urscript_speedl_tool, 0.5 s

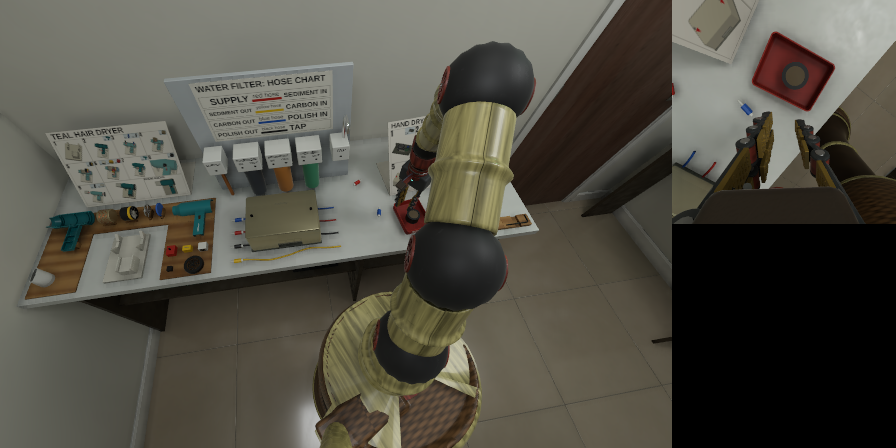R 247 839 588, -2 100 0, 73 1 -69, 30. Head -32 59. Camera 994, 0 86 51, 100 0 0

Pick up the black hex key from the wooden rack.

speedl(in_tool([0.179, 0.214, -0.003, 0.00, 0.00, -1.46]), a=5)
rq_move(197)
set_head([0.00, 0.00])
